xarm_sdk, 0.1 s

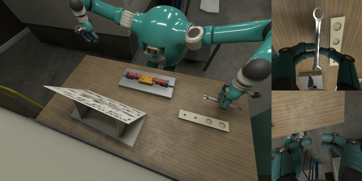R 337 -369 163, 0 0 -100, 0 -100 0, 22, tips 0 -21 129, 12 19 130, -12 19 131. L 375 476 93, 1 0 -100, 100 3 1, 7, tips 0 13 129, 12 -11 131, -12 -11 131. Base. Camera 793 299 660, -42 -34 -84, -51 86 -9
right.set_servo_cartesian([336.5, -369.4, 162.8, 180.0, 0.2, 0.1])
right.set_gripper_position(150)
right.move_thumb(0.0, -20.6, 129.3)
right.move_index(11.5, 18.8, 130.3)
right.move_middle(-11.5, 18.9, 131.1)
left.set_servo_cartesian([375.4, 476.3, 93.1, 179.6, 0.1, 91.6])
left.set_gripper_position(49)
left.move_thumb(0.0, 13.4, 129.5)
left.move_index(11.5, -11.1, 130.9)
left.move_middle(-11.5, -11.0, 130.8)
base.move(0.0, 0.0, 0.0)

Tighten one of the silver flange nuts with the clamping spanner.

right.set_servo_cartesian([336.9, -369.6, 162.6, 180.0, 0.2, 0.1])
right.set_gripper_position(152)
right.move_thumb(0.0, -21.2, 129.3)
right.move_index(11.5, 19.5, 130.4)
right.move_middle(-11.5, 18.7, 131.1)
left.set_servo_cartesian([388.3, 422.4, 112.1, 179.6, 0.1, 81.6])
left.set_gripper_position(0)
left.move_thumb(0.0, 8.7, 126.5)
left.move_index(11.5, -7.1, 129.2)
left.move_middle(-11.5, -6.1, 128.4)
base.move(0.0, 0.1, 0.0)
